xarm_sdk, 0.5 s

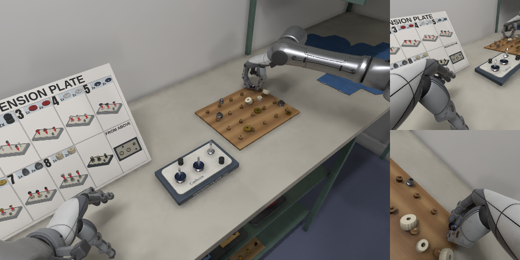R 692 -566 28, 0 0 -100, 100 9 0, 17, tips 16 32 134, 26 65 136, 7 65 136, -11 43 71. L 532 126 78, -6 -45 -89, -91 40 -14, 104, tips 9 10 133, 25 -112 135, 6 -113 135, -11 -113 131. Base. Camera 189 160 601, 56 -47 -68, -67 -74 -4
right.set_servo_cartesian([691.6, -566.4, 27.8, 179.9, 0.3, 95.1])
right.set_gripper_position(138)
right.move_thumb(15.5, 32.2, 134.1)
right.move_index(26.1, 65.3, 135.5)
right.move_middle(7.2, 65.2, 135.7)
right.move_ring(-10.6, 43.0, 71.4)
left.set_servo_cartesian([532.1, 126.3, 78.2, -170.7, -25.7, -117.9])
left.set_gripper_position(850)
left.move_thumb(8.8, 9.9, 133.1)
left.move_index(24.9, -112.5, 134.8)
left.move_middle(6.5, -112.6, 135.3)
left.move_ring(-11.4, -113.3, 131.3)
base.move(0.0, 0.0, 0.0)

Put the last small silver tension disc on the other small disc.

right.set_servo_cartesian([691.4, -566.4, 27.6, 179.9, 0.3, 95.1])
right.set_gripper_position(12)
right.move_thumb(15.4, 37.1, 133.1)
right.move_index(25.1, 64.2, 134.6)
right.move_middle(7.1, 63.8, 134.6)
right.move_ring(-10.6, 43.5, 67.0)
left.set_servo_cartesian([532.1, 126.4, 78.2, -170.8, -25.7, -117.8])
